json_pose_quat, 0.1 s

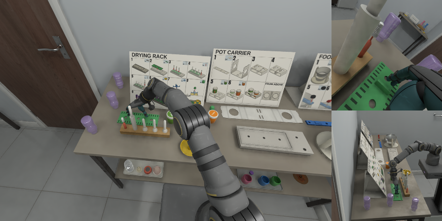R 511 361 32, -9 0 -100, 3 100 -1, 81, tips 13 -10 103, 18 89 104, 3 89 105. Base. Head 5 50. Camera 17 166 677, 64 6 -77, 9 -100 0
{"arm": {"position": [0.511, 0.361, 0.032], "rotation": [0.045, -0.015, -0.999, 0.003], "gripper": 0.081, "thumb": [0.013, -0.010, 0.103], "index": [0.018, 0.089, 0.104], "middle": [0.003, 0.089, 0.105]}, "base": [0.000, 0.000, 0.000], "head": [0.087, 0.873]}

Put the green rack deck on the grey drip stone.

{"arm": {"position": [0.511, 0.361, 0.029]}, "base": [0.000, 0.000, 0.001], "head": [0.087, 0.874]}
